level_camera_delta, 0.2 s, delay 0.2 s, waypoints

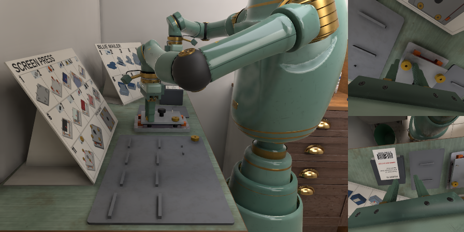R 8 172 1177, 0 100 0, 19 0 -98, 40. L -70 280 841, 0 100 0, -30 0 95, 36. Base. Camera 334, 2 31 95, 100 -5 0

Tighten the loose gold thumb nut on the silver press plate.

R500500500 L500500500500399500500 B500500500
